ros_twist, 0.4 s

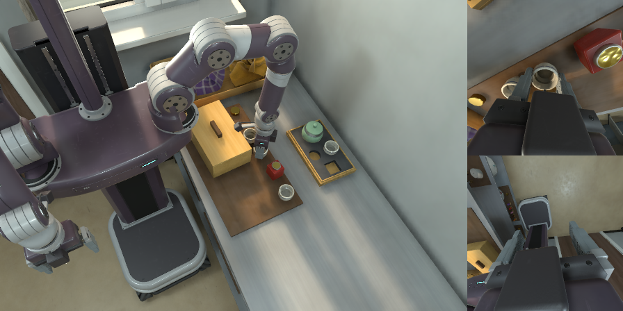R 305 -170 312, 0 0 -100, 0 -100 0, 94. L 107 469 44, 0 0 -100, 77 -64 0, 51. Base. Camera 663 34 1107, -46 27 -85, 46 88 3

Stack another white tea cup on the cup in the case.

right_twist: {linear: {x: 0.000, y: -0.001, z: 0.000}, angular: {x: 0.00, y: 0.00, z: 0.00}}
right_gripper: {position: 0.094}
left_twist: {linear: {x: 0.042, y: 0.099, z: 0.109}, angular: {x: 0.00, y: 0.00, z: 0.00}}
left_gripper: {position: 0.041}
cmd_vel: {linear: {x: 0.000, y: 0.000}, angular: {z: 0.000}}
